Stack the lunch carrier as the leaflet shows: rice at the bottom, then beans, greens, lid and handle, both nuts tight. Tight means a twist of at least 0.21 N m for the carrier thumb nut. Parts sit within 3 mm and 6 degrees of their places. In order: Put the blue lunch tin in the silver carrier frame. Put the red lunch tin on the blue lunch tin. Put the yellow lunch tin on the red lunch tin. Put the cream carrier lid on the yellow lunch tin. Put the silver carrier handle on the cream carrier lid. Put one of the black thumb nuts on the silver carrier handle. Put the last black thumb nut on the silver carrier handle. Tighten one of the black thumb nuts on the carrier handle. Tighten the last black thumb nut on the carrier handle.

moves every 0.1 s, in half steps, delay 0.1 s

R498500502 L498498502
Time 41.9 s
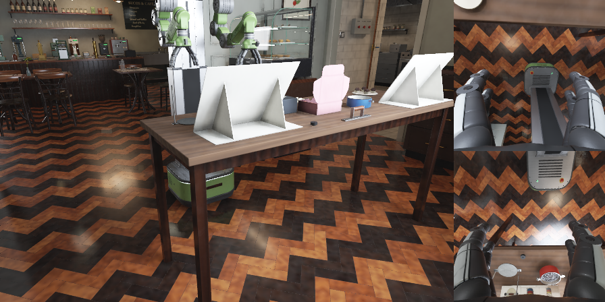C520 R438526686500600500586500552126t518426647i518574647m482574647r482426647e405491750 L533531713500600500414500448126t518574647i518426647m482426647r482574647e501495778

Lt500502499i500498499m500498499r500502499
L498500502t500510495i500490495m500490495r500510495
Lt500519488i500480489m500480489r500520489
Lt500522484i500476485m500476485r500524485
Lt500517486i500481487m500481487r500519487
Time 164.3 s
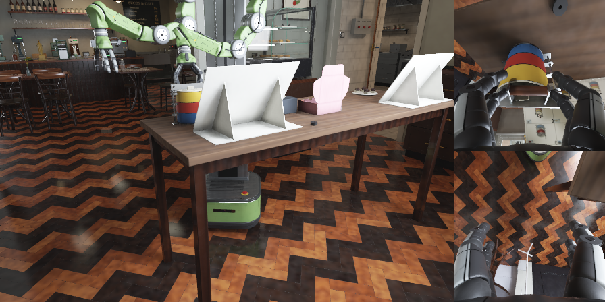C520 R354526616500600500568500426126t518426647i518574647m482574647r482426647e411487663 L455544598512591460596500530072t518545647i518456647m482455647r482544647e511507663

Lt500487499i500522497m500523497r500478497
Lt500501500i500498500m500502500r500501500
Lt500499500i500496501m500499500r500501500
Lm500506500r500496500
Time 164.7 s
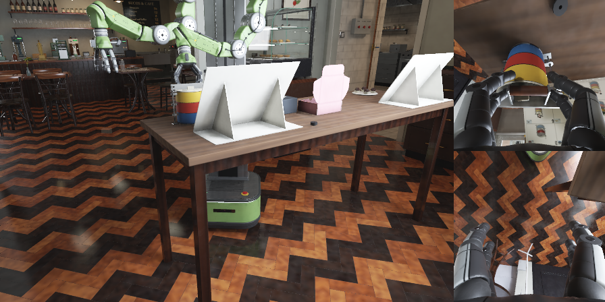C520 R354526616500600500568500426126t518426647i518574647m482574647r482426647e411487663 L455544598512591460596500529061t518540647i518463647m482455647r482543647e511507663

Lm500508500r500494500
Lm500510500r500493500
Lm500510500r500492500
Lm500511499r500491500
Lm500512499r500490499
Lm500513499
Lm500513499r500489499
Lm500514499r500488499
Lm500515498r500487499
L502496502m500516498
L502492502m500517498r500486498
L502484502m500518498r500485498
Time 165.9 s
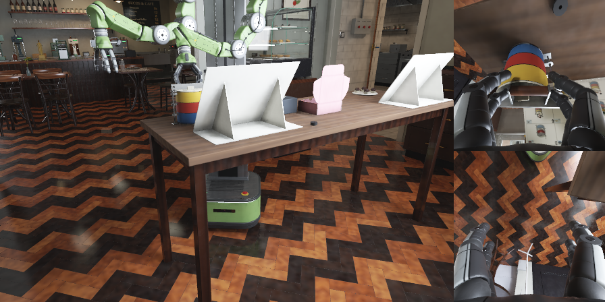C520 R354526616500600500568500426126t518426647i518574647m482574647r482426647e411487663 L455544598512591460596500529060t518538647i518462647m482457647r482542647e511507663

L504476499r500484498
L503470497m500519497r500483498
L505466495m500520497r500482498
L505460493m500521497r500481498
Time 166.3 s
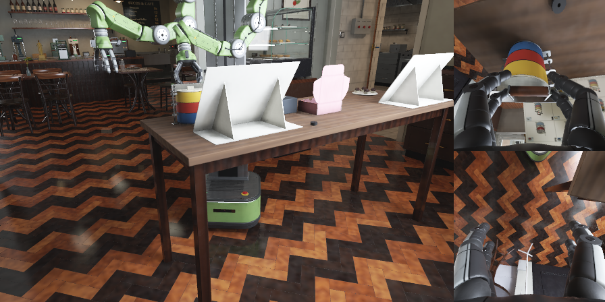C520 R354526616500600500568500426126t518426647i518574647m482574647r482426647e411487663 L455540597512591460596500529060t518538647i518462647m482458647r482543647e510505662

L506460489r500480497
L507458484m500522497
L509462484m500523496r500479497
L507466486r500478497
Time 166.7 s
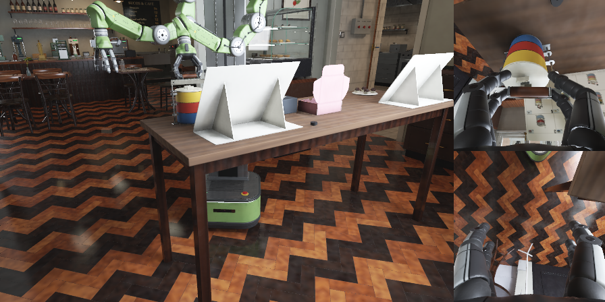C520 R354526616500600500568500426126t518426647i518574647m482574647r482426647e411487663 L456532595512591460596500529060t518538647i518462647m482458647r482543647e509503659

L506472490m500524496r500477496
L505478495r500476496
L504486499m500525495r500475496
Lm500526495r500474495
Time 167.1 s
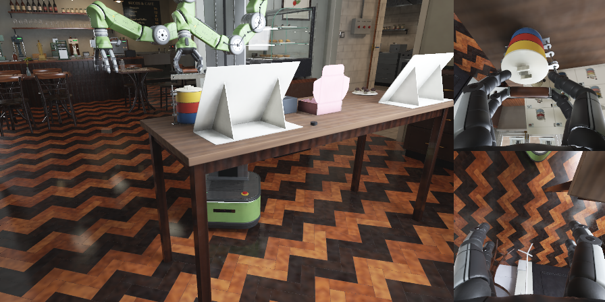C520 R354526616500600500568500426126t518426647i518574647m482574647r482426647e411487663 L457527592512591460596500529060t518538647i518462647m482458647r482543647e508501658

L502496502
Lm500527495r500473495
Lr500472495
L503498503m500528494r500471494
Lm500529494
Lt500497500i500503500m500514498r500486498
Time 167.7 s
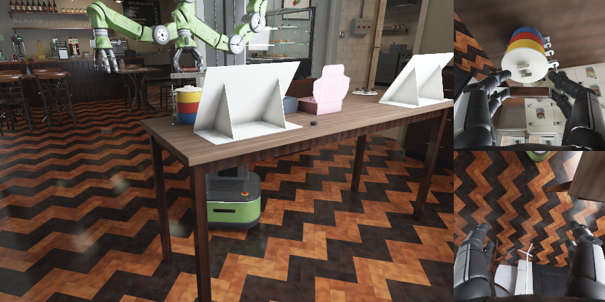C520 R354526616500600500568500426126t518426647i518574647m482574647r482426647e411487663 L457527592512591460596500530060t518538647i518462647m482458647r482542647e508501658

Li500505499m500509499r500492499
L502496502t500488498i500518496m500520497r500480497
Lt500478494i500532490m500535491r500464491
Lt500473491i500537485m500546485r500453485
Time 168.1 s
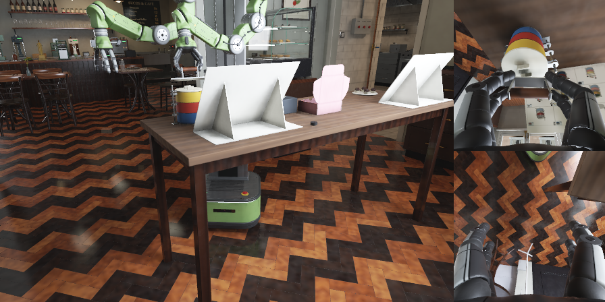C520 R354526616500600500568500426126t518426647i518574647m482574647r482426647e411487663 L457527592512591460596500530029t518525644i518480643m482458646r482543646e508501658

Lt500486495i500520492m500541488r500459488
Lt500518505i500474508m500510500r500489500
L503496503t500522507i500469511m500512500r500488500
L503494503500504500500i500474508m500514500r500486500
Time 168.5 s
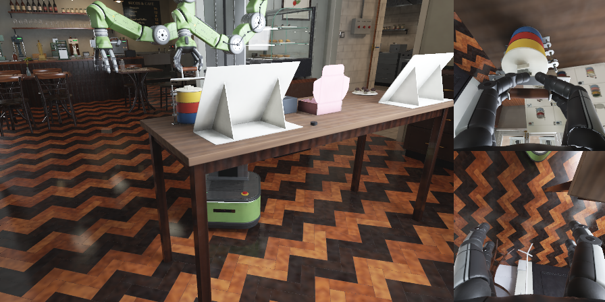C520 R354526616500600500568500426126t518426647i518574647m482574647r482426647e411487663 L457527592512591460596500530034t518528645i518477645m482457647r482543647e508501658

L505492503504516501500m500516499r500483499
L509490502511530502500m500518498r500481498
L512488499515542503500m500520497r500480497
L512486497519550502500m500521497r500478497
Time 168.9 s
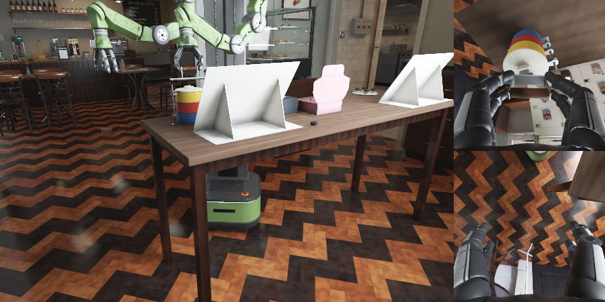C520 R354526616500600500568500426126t518426647i518574647m482574647r482426647e411487663 L457525592506593463599500515049t518533646i518468647m482458647r482542647e509501657

L513486495523558501500m500523497r500476497
L513484493526564498500m500525496r500475496
L513486493527570494500m500527495r500473495
L510484492527576490500m500528495r500472495
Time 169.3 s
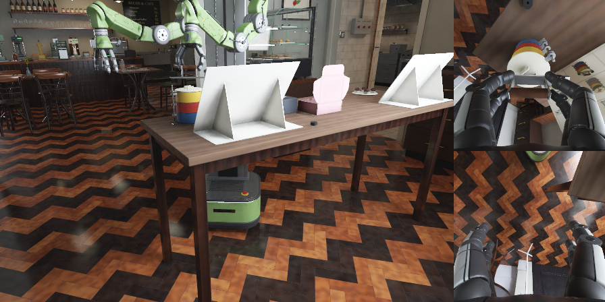C520 R354526616500600500568500426126t518426647i518574647m482574647r482426647e411487663 L460523591494598482594500467049t518533646i518467647m482458647r482542647e512497651

L510486488526580486500m500530494r500470494
L509486486525582482500m500531493r500469493
L507488484524586476500m500533493r500467493
L505488485521588473500m500534492r500466492
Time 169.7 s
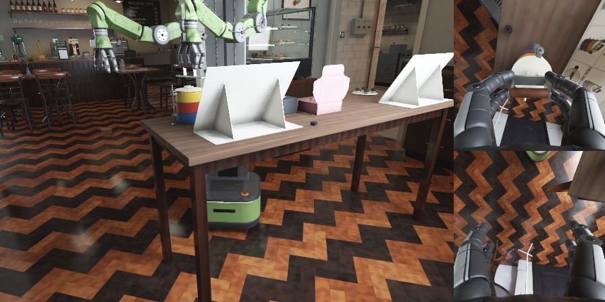C520 R354526616500600500568500426126t518426647i518574647m482574647r482426647e411487663 L461521588502600502561500421049t518533646i518467647m482458647r482542647e508482642

L501492485514588470500m500536491r500464491
L499496488510586469500m500537490r500463490
L497498488505586468500m500539489r500462489
L498500490499584467500m500540489r500460489
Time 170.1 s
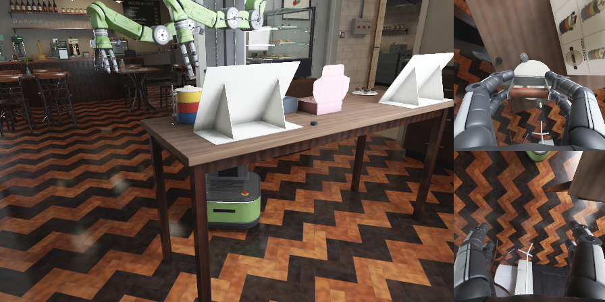C520 R354526616500600500568500426126t518426647i518574647m482574647r482426647e411487663 L461520585523597503511501401049t518533646i518467647m482458647r482542647e502471639

L496502493493582469500m500541488r500459488
L495504495492580471500m500543487r500458487
L493506497488574474500m500544486r500457486
L493506497485568479500m500545486r500456486
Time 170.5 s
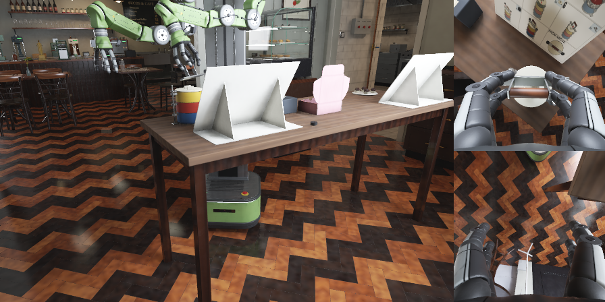C520 R354526616500600500568500426126t518426647i518574647m482574647r482426647e411487663 L460521582540589477449501414049t518533646i518467647m482458647r482541647e496469645

L496506499484562481500m500546486r500455486
L498504500484556485500
L498506502487546486500
L498504502488538490500
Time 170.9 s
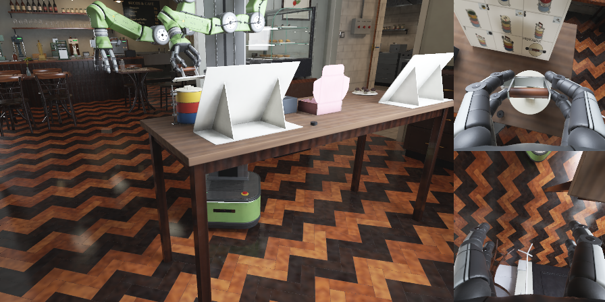C520 R354526616500600500568500426126t518426647i518574647m482574647r482426647e411487663 L459522581536581453420501440049t518533646i518467647m482458647r482541647e501477654

L500502502493522495500
hold
L502498502
hold
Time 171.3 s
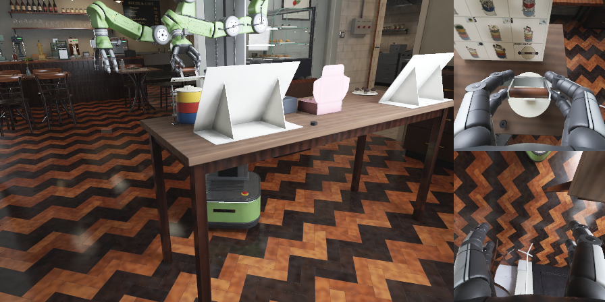C520 R354526616500600500568500426126t518426647i518574647m482574647r482426647e411487663 L458523581532578447414501449049t518533646i518467647m482458647r482541647e503479656

hold
hold
hold
L504496501507500505500
L504496499517500513500
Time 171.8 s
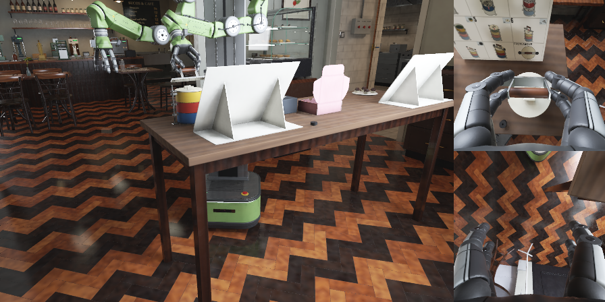C520 R354526616500600500568500426126t518426647i518574647m482574647r482426647e411487663 L458523581532579447414501448049t518533646i518467647m482458647r482541647e503479656

L505494495527500519500
L507494492533500521500
L507496492538500524500
L507500494540500526500
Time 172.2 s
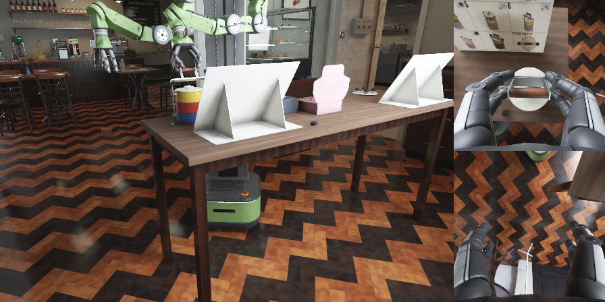C520 R354526616500600500568500426126t518426647i518574647m482574647r482426647e411487663 L458523580522591464414500448049t518533646i518467647m482458647r482541647e505476650

L507502494538500526500
L507502494536500525500
L505502497531500522500
L506504499524500517500
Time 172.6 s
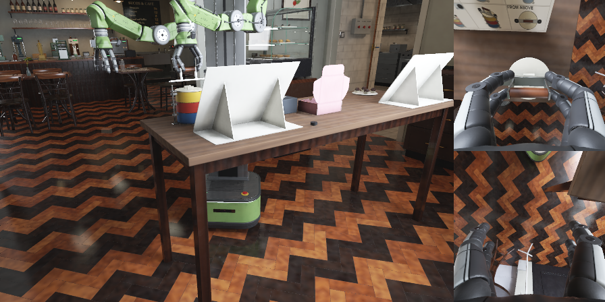C520 R354526616500600500568500426126t518426647i518574647m482574647r482426647e411487663 L459524579506599491414500449049t518533646i518467647m482458647r482541647e507472641

L504502501514500509500
hold
hold
hold
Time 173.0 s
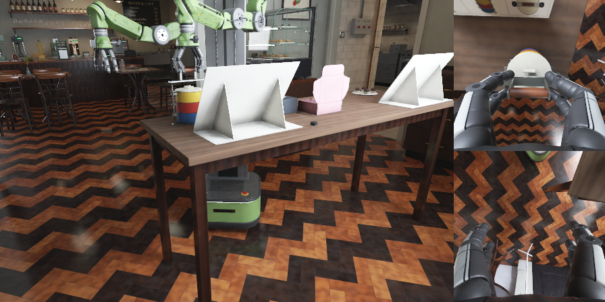C520 R354526616500600500568500426126t518426647i518574647m482574647r482426647e411487663 L459525579500600500414500449049t518533646i518467647m482458647r482541647e508472639

hold
hold
L502500502
L500504502
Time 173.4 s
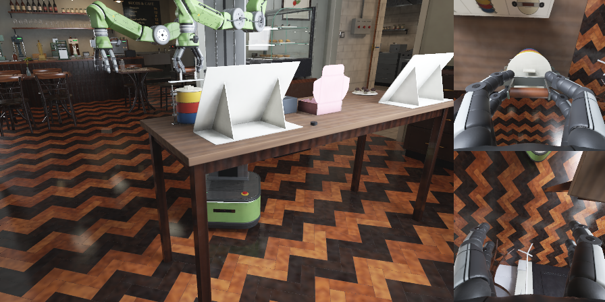C520 R354526616500600500568500426126t518426647i518574647m482574647r482426647e411487663 L459525579500600499414500449049t518533646i518467647m482458647r482541647e508472639

L500508502
L501508504
L503506503
L503506503
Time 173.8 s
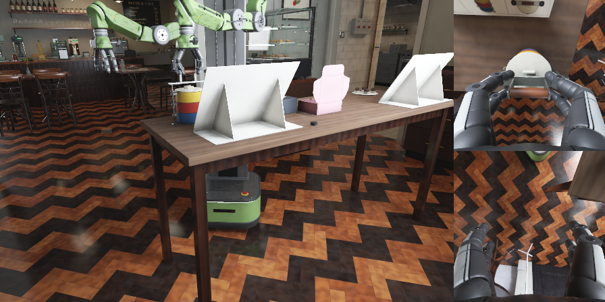C520 R354526616500600500568500426126t518426647i518574647m482574647r482426647e411487663 L458527579500600499414500449049t518533646i518467647m482458647r482541647e508473639

L505508503
L503506503
L502502502
hold
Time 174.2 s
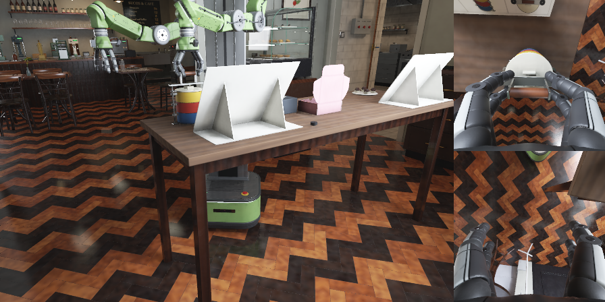C520 R354526616500600500568500426126t518426647i518574647m482574647r482426647e411487663 L459529579500600499414500449049t518533646i518467647m482458647r482541647e508474639

hold
L503498503
hold
L503504503
L502510502
L502516502
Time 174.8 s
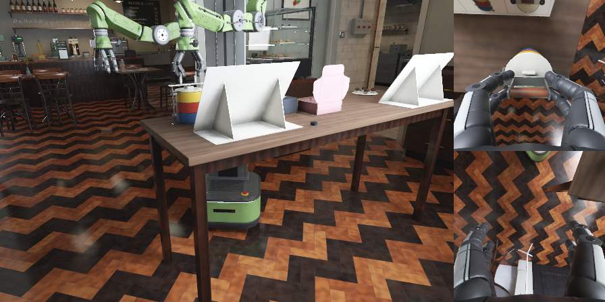C520 R354526616500600500568500426126t518426647i518574647m482574647r482426647e411487663 L459529579500600499414500449049t518533646i518467647m482458647r482541647e508474639

L502514502
L505516503r500455486
L506516501
L506518499m500546486
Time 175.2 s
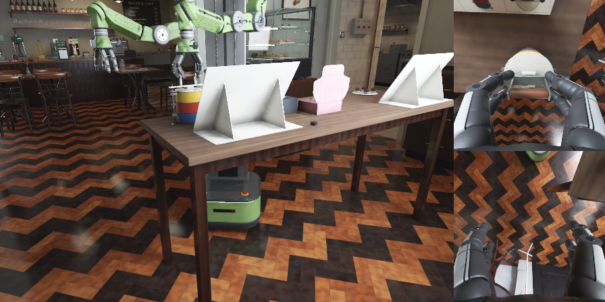C520 R354526617500600500568500426126t518426647i518574647m482574647r482426647e411487663 L458531580500600499414500448049t518533646i518467647m482458647r482541647e508475639

Lt500506500i500494500m500541488r500459488
L508518498t500508500i500492500m500539489r500462489
hold
L508516498i500496500
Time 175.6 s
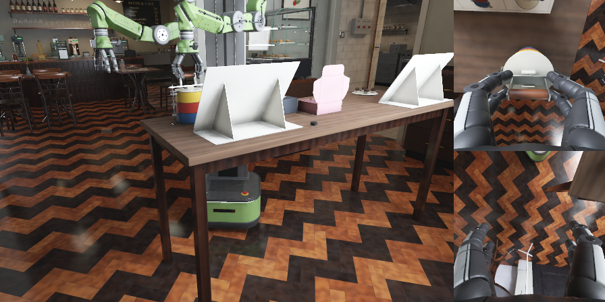C520 R354526617500600500568500426126t518426647i518574647m482574647r482426647e411487663 L458532580500600500414500449059t518538646i518463647m482458647r482541647e507475639

L508514498t500503500i500496500m500538490r500464490
Lt500508500i500492500m500533493r500469493
Lt500508500i500492500m500531494r500471495
L508512498m500530495r500473495
